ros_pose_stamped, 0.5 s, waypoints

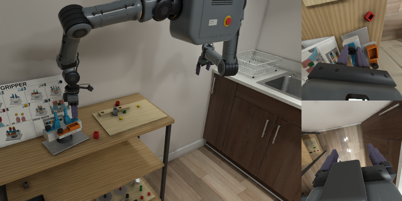R 350 -446 164, 24 -21 -95, -3 -98 21, 94. L 273 568 135, 1 2 -100, -94 33 0, 25. Base. Camera -788 855 775, 72 -52 -47, -57 -82 4
right_pose: {position: {x: 0.3498, y: -0.4460, z: 0.1643}, orientation: {x: 0.987, y: 0.000, z: 0.120, w: 0.104}}
right_gripper: {position: 0.0940}
left_pose: {position: {x: 0.2735, y: 0.5679, z: 0.1351}, orientation: {x: -0.577, y: 0.817, z: 0.005, w: 0.007}}
left_gripper: {position: 0.0248}
base: {forward: 0.0000, left: 0.0000, turn_left: 0.000}

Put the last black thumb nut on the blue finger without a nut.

right_pose: {position: {x: 0.3498, y: -0.4457, z: 0.1644}, orientation: {x: 0.987, y: 0.000, z: 0.120, w: 0.104}}
left_pose: {position: {x: 0.2739, y: 0.5674, z: 0.1248}, orientation: {x: -0.577, y: 0.817, z: 0.005, w: 0.007}}
left_gripper: {position: 0.0005}
base: {forward: -0.0001, left: 0.0001, turn_left: 0.000}
